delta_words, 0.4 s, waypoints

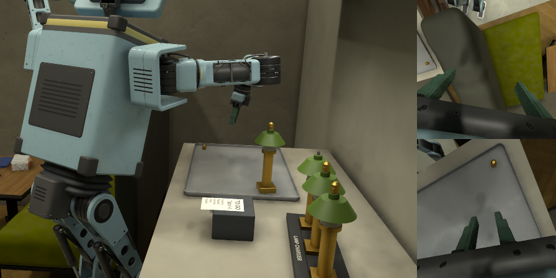R 116 406 1681, -21 98 2, 27 4 96, 31. L -376 171 1794, 0 100 0, -84 0 54, 110. Base. Camera 1382, 1 28 96, 100 -4 0

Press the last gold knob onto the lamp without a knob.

R left 113 down 59 away 74 ccw 13 tipright 12 L up 1 tipaway 0
